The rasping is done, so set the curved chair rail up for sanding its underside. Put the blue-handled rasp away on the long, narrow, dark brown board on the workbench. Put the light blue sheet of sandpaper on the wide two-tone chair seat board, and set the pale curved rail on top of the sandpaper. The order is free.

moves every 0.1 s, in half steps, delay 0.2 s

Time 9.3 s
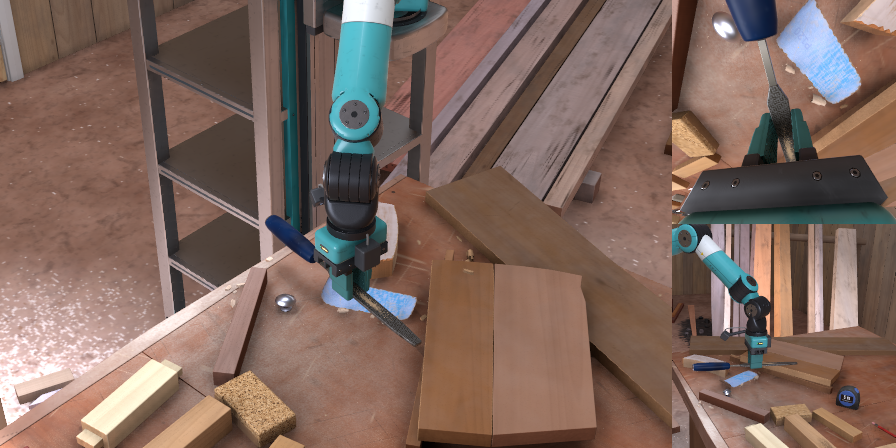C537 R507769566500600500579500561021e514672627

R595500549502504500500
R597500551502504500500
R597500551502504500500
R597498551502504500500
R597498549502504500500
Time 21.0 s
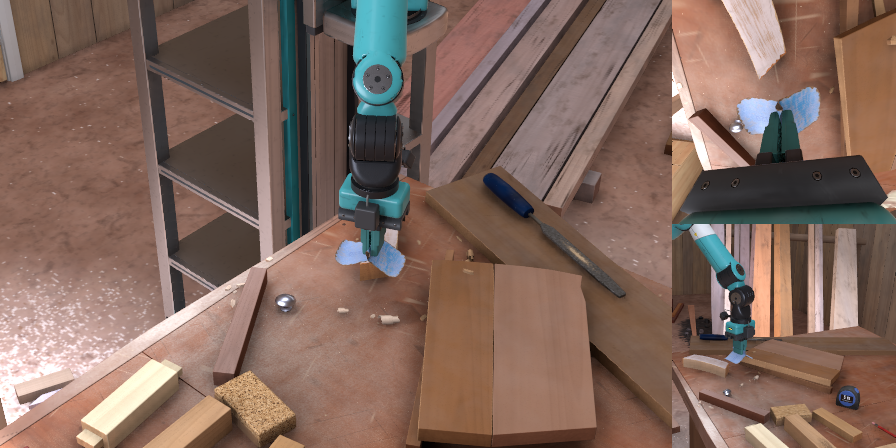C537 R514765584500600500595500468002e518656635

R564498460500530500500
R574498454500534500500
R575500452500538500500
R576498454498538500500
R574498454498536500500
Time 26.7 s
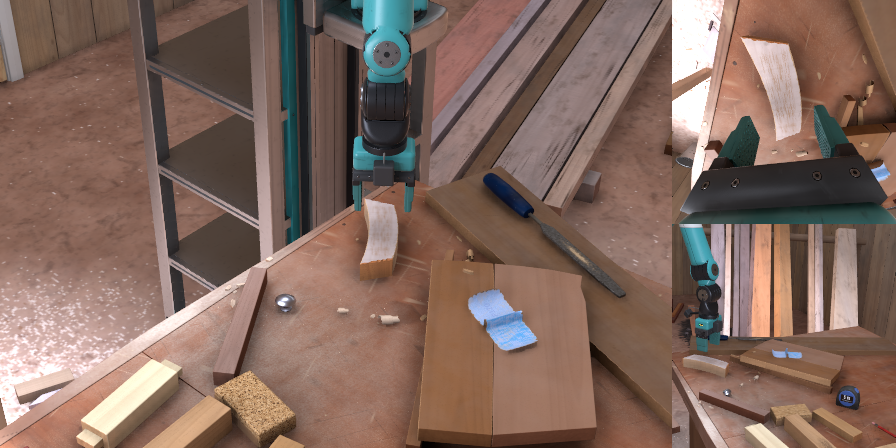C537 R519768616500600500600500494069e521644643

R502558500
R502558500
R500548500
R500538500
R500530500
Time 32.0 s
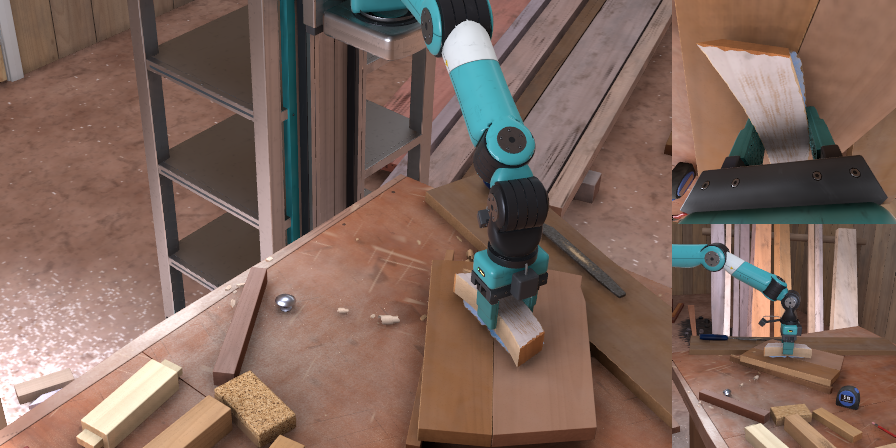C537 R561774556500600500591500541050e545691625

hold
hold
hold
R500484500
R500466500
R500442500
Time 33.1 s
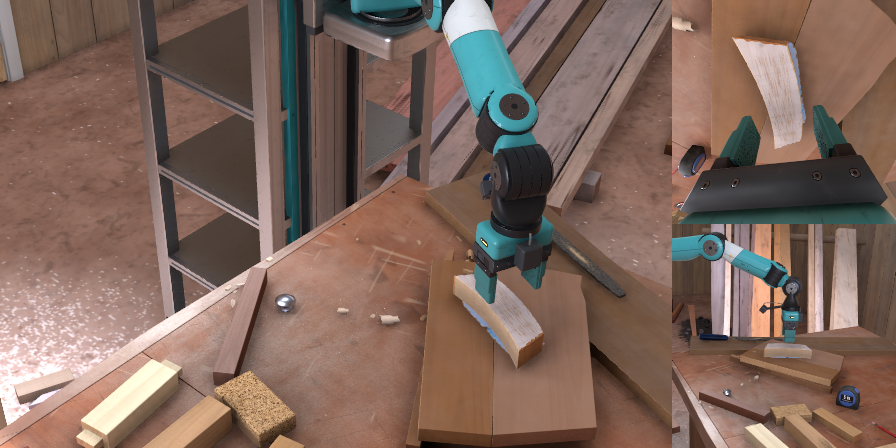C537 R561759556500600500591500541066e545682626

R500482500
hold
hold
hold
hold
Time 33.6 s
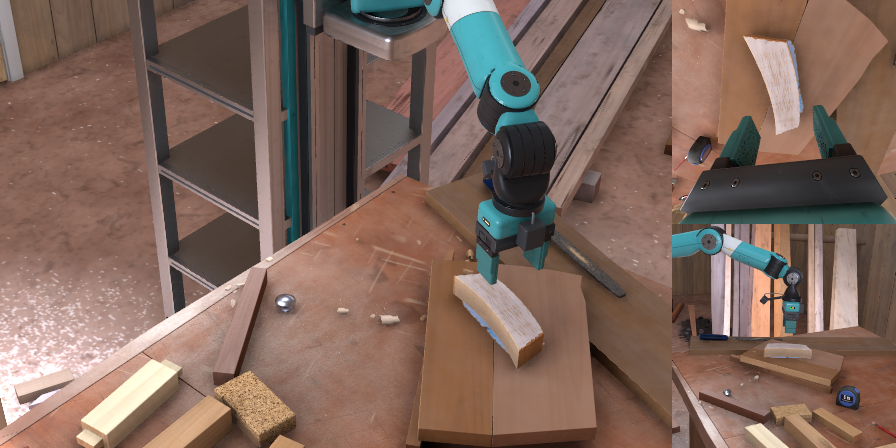C537 R561752556500600500591500541066e544677627

hold
hold
hold
hold
hold
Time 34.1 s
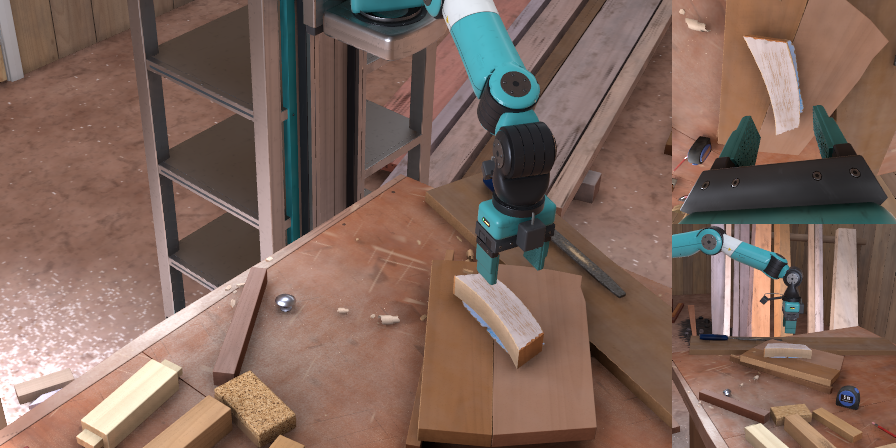C537 R561752556500600500591500541066e544677627

hold
hold
hold
hold
hold
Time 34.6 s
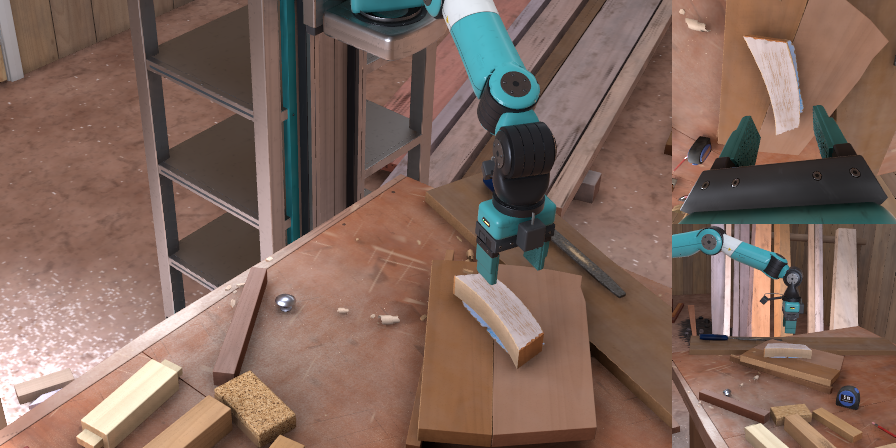C537 R561752556500600500591500541066e544677627

done
